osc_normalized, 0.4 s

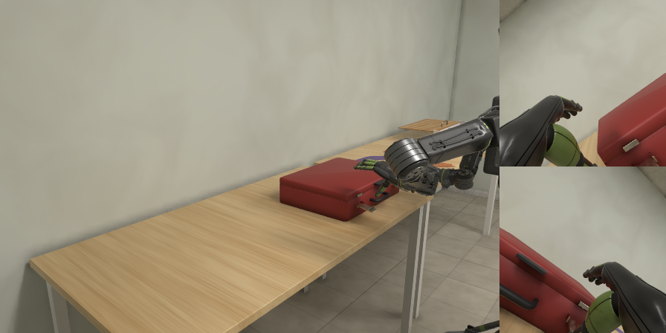R 445 -128 112, 80 1 -60, 60 0 80, 96, tips 15 -12 123, 21 106 124, 4 106 125, -12 107 121, -28 104 102. L 446 199 180, 78 -8 -62, -62 5 -78, 96, tips 15 13 123, 21 -106 124, 4 -106 126, -13 -107 122, -28 -103 103. Base. Camera -226 1513 628, 67 -69 -26, -72 -69 -2

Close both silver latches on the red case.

[0.001, -0.168, -0.060, 0.000, -0.036, 0.000, -1.00, 0.000, 0.000, 0.000, 0.000, 0.000, 0.000, 0.000, 0.000, 0.000, 0.000, 0.000, 0.000, 0.000, 0.000, 0.000, 0.011, -0.181, -0.258, -0.012, -0.063, 0.063, -1.00, 0.000, 0.000, 0.000, 0.000, 0.000, 0.000, 0.000, 0.000, 0.000, 0.000, 0.000, 0.000, 0.000, 0.000, 0.000, 0.000, 0.000, 0.000]
